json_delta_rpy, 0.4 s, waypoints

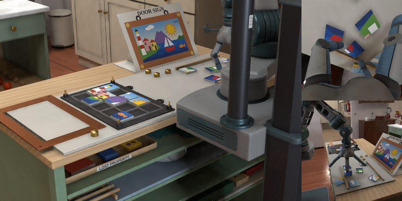R 420 -340 865, -1 0 -100, -28 -96 0, 67, tips 0 -43 157, 124 0 138, 0 43 157, -124 0 138. Base. Camera -838 1086 1493, 72 -58 -38, -64 -77 -2

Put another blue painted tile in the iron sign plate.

{"arm": {"position": {"x": -0.3, "y": -11.6, "z": -11.1}, "rotation": {"roll": -0.5, "pitch": -0.4, "yaw": -0.8}, "thumb": {"thumb_x": 0.0, "thumb_y": -0.2, "thumb_z": 0.0}, "index": {"index_x": 0.3, "index_y": 0.0, "index_z": -0.3}, "middle": {"middle_x": 0.0, "middle_y": 0.4, "middle_z": 0.1}, "ring": {"ring_x": -0.1, "ring_y": 0.0, "ring_z": -0.1}}}
